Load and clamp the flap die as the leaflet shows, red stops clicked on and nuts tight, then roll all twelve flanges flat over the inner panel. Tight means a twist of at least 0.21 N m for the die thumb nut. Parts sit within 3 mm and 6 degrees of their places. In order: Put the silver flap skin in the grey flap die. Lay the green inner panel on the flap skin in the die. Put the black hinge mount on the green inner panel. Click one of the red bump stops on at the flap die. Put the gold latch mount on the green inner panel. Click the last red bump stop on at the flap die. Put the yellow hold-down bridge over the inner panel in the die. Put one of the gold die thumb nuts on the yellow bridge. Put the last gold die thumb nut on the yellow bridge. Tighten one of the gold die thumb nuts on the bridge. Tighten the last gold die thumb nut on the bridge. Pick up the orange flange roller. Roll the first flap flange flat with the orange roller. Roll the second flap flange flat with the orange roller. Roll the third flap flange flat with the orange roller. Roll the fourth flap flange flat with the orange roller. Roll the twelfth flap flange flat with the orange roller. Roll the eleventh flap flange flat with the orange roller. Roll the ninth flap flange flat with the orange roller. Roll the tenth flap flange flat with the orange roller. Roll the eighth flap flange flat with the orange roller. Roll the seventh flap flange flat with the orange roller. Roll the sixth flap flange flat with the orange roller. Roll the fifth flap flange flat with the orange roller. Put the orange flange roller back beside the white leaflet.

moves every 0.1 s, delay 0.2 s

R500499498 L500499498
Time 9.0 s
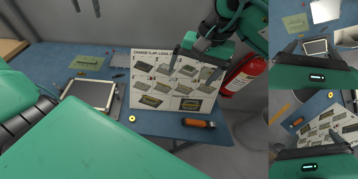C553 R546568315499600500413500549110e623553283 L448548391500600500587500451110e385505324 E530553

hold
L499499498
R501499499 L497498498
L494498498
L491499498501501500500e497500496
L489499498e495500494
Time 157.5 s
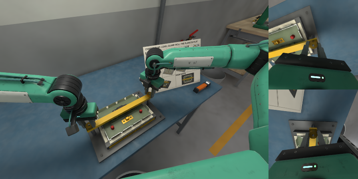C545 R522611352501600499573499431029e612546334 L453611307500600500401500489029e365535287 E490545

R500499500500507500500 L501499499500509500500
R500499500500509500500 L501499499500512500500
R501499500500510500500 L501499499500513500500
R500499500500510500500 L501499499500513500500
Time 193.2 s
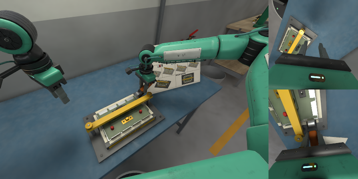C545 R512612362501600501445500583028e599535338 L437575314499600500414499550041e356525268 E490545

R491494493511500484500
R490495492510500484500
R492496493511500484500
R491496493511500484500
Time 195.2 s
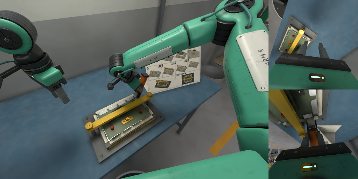C545 R509603358539588527444500583028e573520339 L437576314500600500414500550041e356526268 E490545

R529460484489500518500e569497479
R540472480487500520500e579509474
R545491476486501521500e582524471
R542510474486501521500e576537470
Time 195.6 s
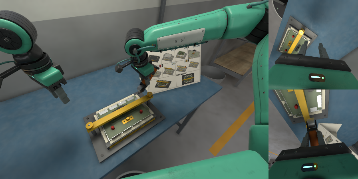C545 R519588352516598512444499583028e601518331 L437575314500600500414500550041e356526268 E490545

R531530478486500520500e562545474
R520544484487500519500e546547479
R510549490488500516500e531542486
R503545494491500513500e518533492
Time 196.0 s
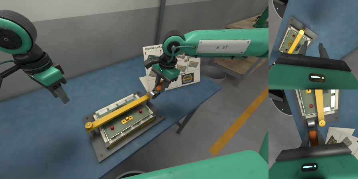C545 R532599344486599492445500583028e628536320 L437575315500600500414500550041e356526268 E490545

R500534497495500508500e507522498
R500523498498500504500e503514500
R500511499e500505501
hold
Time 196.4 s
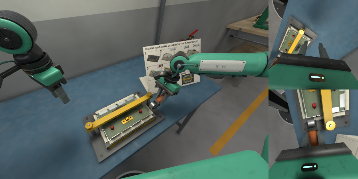C545 R533615342473595482445500583028e633547318 L437576315499600500414500550041e356526268 E490545

hold
hold
R497499496
R494500494499500501500
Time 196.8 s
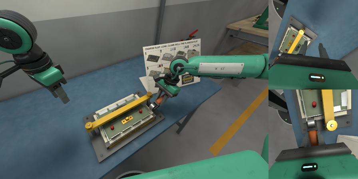C545 R533616342473595482445500583028e633547318 L437575315499600500414500550041e356525268 E490545

R493498494
R494496495
R494493496503500497500
R493492495505500493500
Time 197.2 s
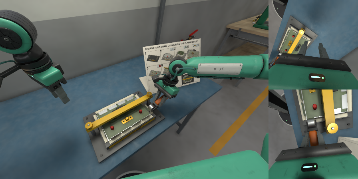C545 R531616341473595482445500583028e632546319 L437575315499600500414499550041e356525268 E490545

R494492495508500488500
R493492495509500486500
R493492494510500485500
R491492493510500484500e464475520
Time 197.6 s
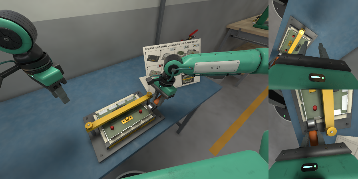C545 R530613340488599493445500583028e625540324 L437575315499600500414499550041e356525268 E490545

R490493493510500484500e460475520
R490494493511499484500e458476519
R490495493510499485500e455481518
R490494493510500485500e452480516
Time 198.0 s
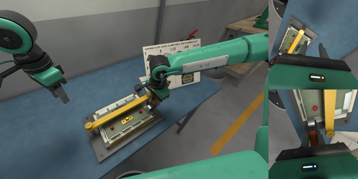C545 R527611338512599509445500583028e609530332 L437575315499600500414499550041e356525268 E490545

R490497493510500485500e449482514
R490497494510500484500
R490498493510500484500
R489500493510500485500
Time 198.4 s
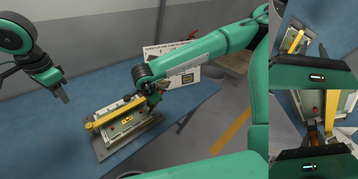C545 R524609336535591523445500583028e588521337 L437576315499600500414499550041e356526268 E490545

R489502493509499487500
R492501494508500488500
R494503495506500493500
R497506497503500496500
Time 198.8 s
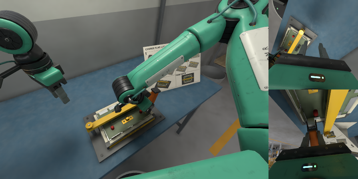C545 R520608333553577536444500583028e566518339 L437576315500600500414500550041e356526269 E490545

R500503498
R500503499
R505501502497500503500
R511496506495500506500
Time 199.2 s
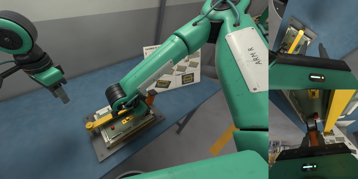C545 R518610332555574538444499583028e561519340 L437576315500600500414500550041e356526269 E490545

R516494509494500511500
R516494508492500514500
R510485503491500514500
R502475499492500513500e542493486
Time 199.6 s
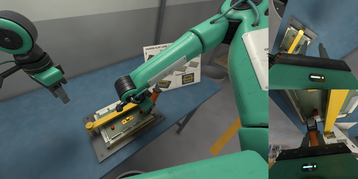C545 R523609335544585530444500583028e579520338 L437576315500600500414500550041e356525268 E490545

R497464497491500515500
R496461496489500516500
R498479497492500512500
R498500499496500506500
